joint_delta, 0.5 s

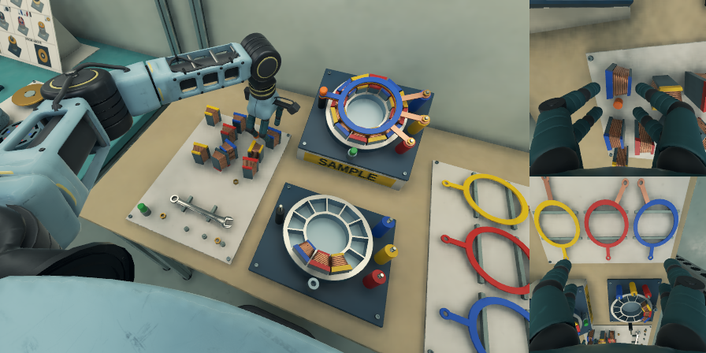R joints 134 74 -119 112 -75 98 36, 414 -340 1131, 0 0 -100, -100 0 0, 112, tips 19 -66 131, 19 66 131, -19 66 131, -19 -66 131. L joints 75 39 -81 80 74 -81 35, 575 207 948, 14 -1 -99, -98 11 -14, 43, tips 19 30 131, 19 -29 131, -19 -29 131, -19 29 131. Torso joints 755. Base. Camera 120 26 1442, 51 21 -83, 38 -93 0

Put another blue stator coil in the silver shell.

Ri500500500 L482496495492489520499501t500500500i500500500m500500500r500500500 B500500500
